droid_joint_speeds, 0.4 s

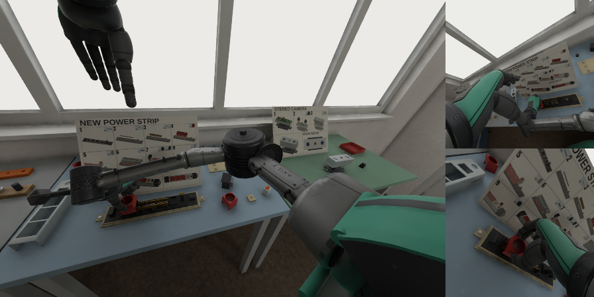R joints 91 15 -97 89 45 -88 94, 560 3 68, 0 -8 -100, 95 -30 2, 38, tips 15 20 124, 24 73 125, 6 73 125, -10 42 56, -22 42 51. L joints 113 3 -60 81 61 -112 66, 492 -73 424, 0 0 -100, -100 0 0, 96, tips 15 12 123, 21 -106 124, 4 -106 125, -13 -107 122, -28 -104 102. Torso joints 219. Base. Camera 145 -53 508, 66 -51 -55, -57 -82 9

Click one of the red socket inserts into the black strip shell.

[-0.03, 0.01, -0.02, 0.05, -0.09, 0.02, 0.09, 0.76, 0.000, 0.000, 0.000, 0.000, 0.000, 0.000, 0.000, 0.000, 0.000, 0.000, 0.000, 0.000, 0.000, 0.000, 0.000, 0.00, 0.00, 0.00, 0.00, 0.00, 0.00, 0.00, 0.00, 0.000, 0.000, 0.000, 0.000, 0.000, 0.000, 0.000, 0.000, 0.000, 0.000, 0.000, 0.000, 0.000, 0.000, 0.000, 0.000, 0.000, 0.000, 0.000]
